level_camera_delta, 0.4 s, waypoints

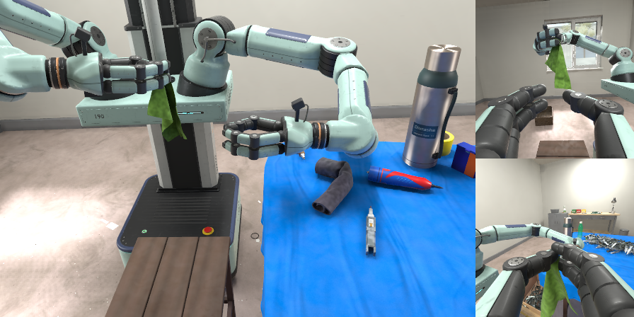R -178 223 743, 94 14 31, 30 9 -95, 0, tips 0 -4 175, 15 3 177, -15 5 178. L -36 372 728, -100 -8 2, 2 -1 100, 28, tips 0 26 176, 15 -25 178, -15 -24 178. Camera 1277, -3 52 86, 100 7 0

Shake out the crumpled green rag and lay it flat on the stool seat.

Rt500526485i500480489m500478488 L500500500500500500501t500501500i500500500m500500500
